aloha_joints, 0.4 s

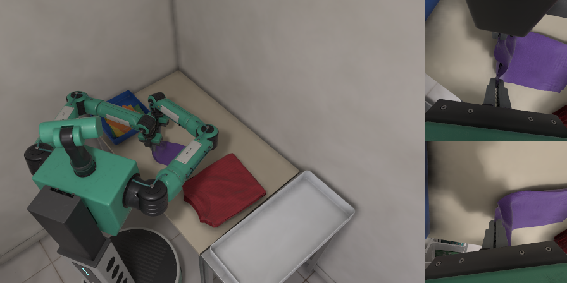R joints 81 13 -91 79 -82 96 62, 560 4 83, -33 -5 -94, 9 -100 2, 2. L joints 79 18 -91 111 -105 90 -82, 467 -15 88, 6 1 -100, 9 -100 -1, 4. Torso joints 639. Base. Camera -449 -680 1543, 58 21 -79, 34 -94 0
[1.384, 0.308, -1.594, 1.935, -1.834, 1.577, -1.424, 0.03, 1.405, 0.221, -1.581, 1.380, -1.438, 1.668, 1.076, 0.02, 0.639, 0.000, 0.000, 0.000]

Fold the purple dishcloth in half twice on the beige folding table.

[1.399, 0.240, -1.576, 1.888, -1.814, 1.590, -1.416, 0.06, 1.423, 0.292, -1.570, 1.434, -1.423, 1.686, 1.071, 0.01, 0.639, 0.000, 0.000, 0.000]
